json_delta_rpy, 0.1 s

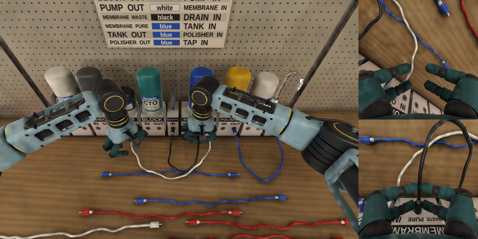R 515 -70 80, 2 0 -100, 0 100 0, 1, tips 19 -8 109, 19 10 109, -19 13 108, -19 -13 108. L 465 169 98, 0 0 -100, -70 72 0, 22, tips 19 19 109, 19 -19 109, -19 -19 109, -19 19 109. Base. Head 0 45. Camera 136 0 569, 71 0 -71, 0 -100 0

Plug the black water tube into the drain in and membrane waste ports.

{"right": {"position": {"x": 0.7, "y": 3.4, "z": -1.2}, "rotation": {"roll": -0.1, "pitch": 0.1, "yaw": 0.2}, "grip": 0.00}, "left": {"position": {"x": -3.8, "y": 5.8, "z": -0.9}, "rotation": {"roll": -0.1, "pitch": -0.1, "yaw": 3.1}}}
